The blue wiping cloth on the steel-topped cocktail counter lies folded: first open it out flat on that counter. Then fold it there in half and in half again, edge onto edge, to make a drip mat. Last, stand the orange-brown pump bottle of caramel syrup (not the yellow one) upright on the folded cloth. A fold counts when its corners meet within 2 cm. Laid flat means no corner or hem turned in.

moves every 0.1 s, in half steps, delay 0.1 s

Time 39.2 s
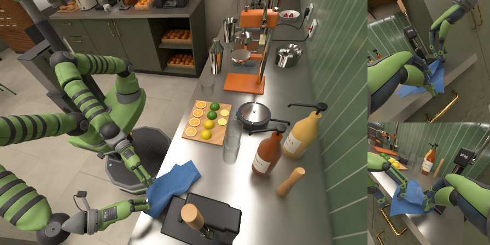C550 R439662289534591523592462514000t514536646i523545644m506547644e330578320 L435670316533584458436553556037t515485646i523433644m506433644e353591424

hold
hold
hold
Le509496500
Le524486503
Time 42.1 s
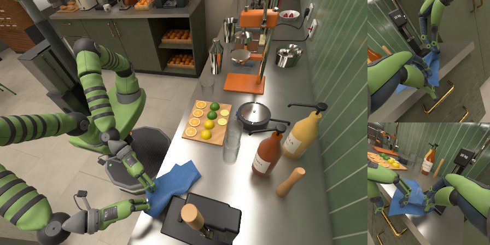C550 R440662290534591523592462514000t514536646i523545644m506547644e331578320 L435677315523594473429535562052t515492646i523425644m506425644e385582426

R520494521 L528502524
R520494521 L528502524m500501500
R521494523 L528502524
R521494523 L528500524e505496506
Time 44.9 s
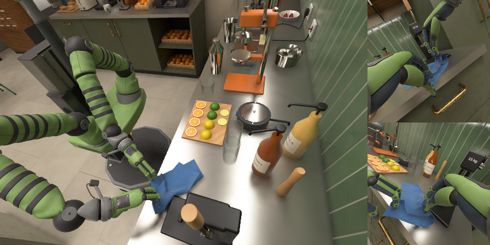C550 R448660297534591523592462514000t514536646i523545644m506547644e334577321 L438675323543581460436558550036t515484646i523433644m506433643e375582426

L496514502t500499500i500502500m500502500
L501504502t500497500i500501500m500501500
L503498501t500493501i500504499m500502500
L504494500t500497500i500504500m500504500
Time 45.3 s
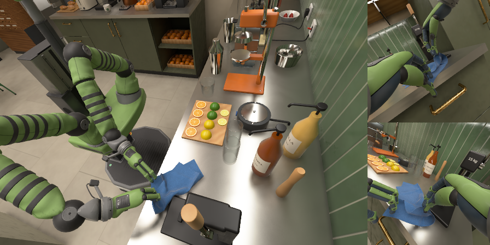C550 R448660297534591523592462514000t514536646i523545644m506547644e334577321 L437678323546579459437562548033t515482647i523434644m506435643e374584425

L504494498t500498500i500501500m500501500
L504494498t500494500i500503499m500502499
L504494498t500496500i500503501m500504501
L504494500t500496500i500503501m500504501
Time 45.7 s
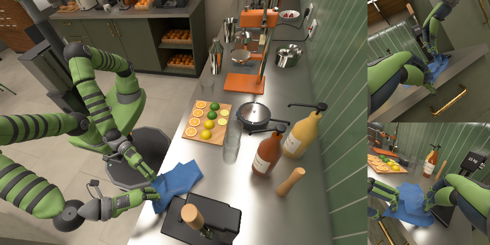C550 R448660297534591523592462514000t514536646i523545644m506547644e334577321 L438677322546579459437562548024t515476647i523438643m506437643e374584425

L504492500t500497500i500503501m500504501
L506492499502500504500i500505500m500506500
L505490497507500510500t500497500i500505500
L507488496511500517500i500505500m500506500
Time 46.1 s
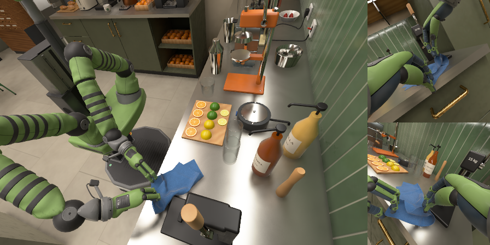C550 R448660297534591523592462514000t514536646i523545644m506547644e334577321 L439676322545580460437561548015t515473647i523443644m506444644e375583425

L506486495515500520500t500497500i500505500m500506500
L507488496516500523500i500506500m500506500
L507488496516500523500t500498499i500506499m500506499
Lt500498499i500506499m500506499
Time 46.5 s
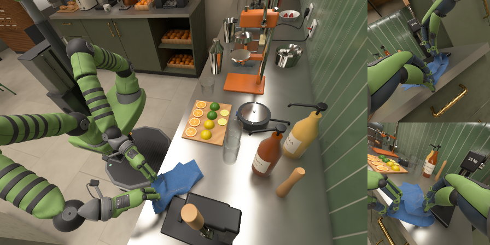C550 R448660297534591523592462514000t514536646i523545644m506547644e334577321 L440675321536587467430548553005t515470647i523450644m506450644e380581427

L502494499t500497499i500505500m500506500
L502492504t500495499i500504500m500505500
L504486507500500500500t500495499i500505500m500505500
L508476512t500498500i500502499m500502499
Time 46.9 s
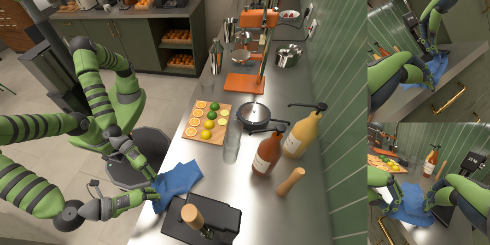C550 R448660297534591523592462514000t514536646i523545644m506547644e334577321 L440674321531590470428543554000t515468646i524454644m506456645e381580428

L513466516t500492500i498506498m499504498
R499496503498502501500 L517460520501502502500t500486499i497509496m499506497
R498494505497504499500 L522456525t501483498i497511495m499507496
R498488510495506498500 L525458532502504504500
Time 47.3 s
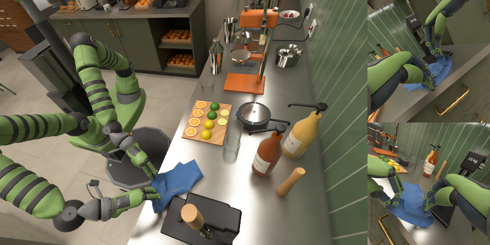C550 R448660297534591523592463514000t514536646i523545644m506547644e334577321 L443669323530591470428542555000t515467646i523456644m506457645e384576432

R497484513493508499500 L531460538502504504500
R497482515493510499500 L534464543501504506500e522470538
R497484515493512499500 L533466542501504506500
R497486513495510498500 L525472535501504506500
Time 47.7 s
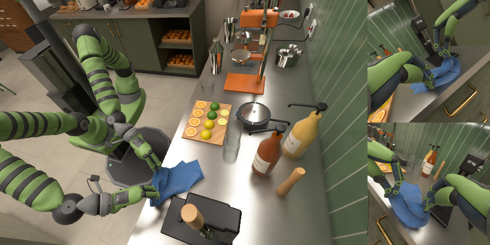C550 R448659298535592518592463511000t514536646i523545644m506547644e333574325 L447663328528591471428540557000t515466646i524456644m506457644e387572437

R497490508496508500500 L517480525
R498494505 L510490515
L504494507
hold
